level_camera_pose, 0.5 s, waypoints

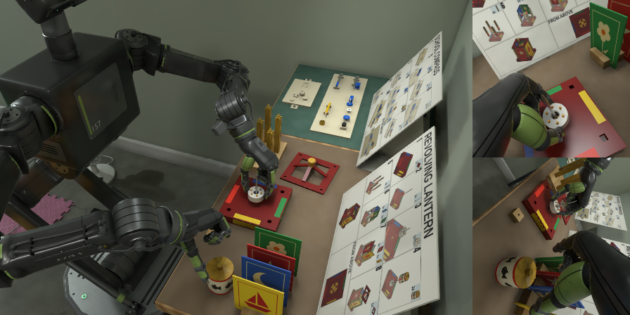R -57 646 461, 44 88 -17, 37 0 93, 64, tips 15 -7 124, 15 100 125, 6 44 74, -10 40 66, -21 39 60. L 36 702 684, -14 94 -31, -91 0 42, 21, tips 15 -21 124, 15 -71 125, 6 -44 63, -10 -43 56, -22 -42 51. Base. Camera 1540, -2 65 76, 100 2 0
R486661365544588483537500593064t500500500i500500500m500500500r500500500l500500500 L509676421486594469409500542021t500500500i500500500m500500500r500500500l500500500 B500500500

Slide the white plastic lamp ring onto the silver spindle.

R486661365543588483537500593064t500501500 L509678421486594469409500542007t501491498i501509498
